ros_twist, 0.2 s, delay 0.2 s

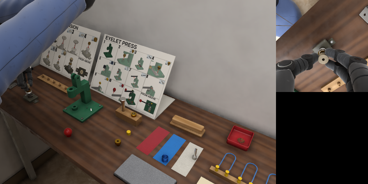R 534 304 89, 0 1 -100, 65 76 1, 14, tips 0 -19 176, 15 16 178, -15 19 177. Base. Camera 103 -750 763, 63 51 -58, 63 -78 0

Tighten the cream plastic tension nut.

twist: {linear: {x: -0.004, y: 0.002, z: -0.001}, angular: {x: 0.00, y: 0.00, z: 0.00}}
gripper: {position: 0.032}
thumb: {thumb_x: 0.000, thumb_y: -0.054, thumb_z: 0.001}
index: {index_x: 0.000, index_y: 0.061, index_z: -0.002}
middle: {middle_x: 0.000, middle_y: 0.046, middle_z: 0.000}
cmd_vel: {linear: {x: 0.000, y: 0.000}, angular: {z: 0.00}}
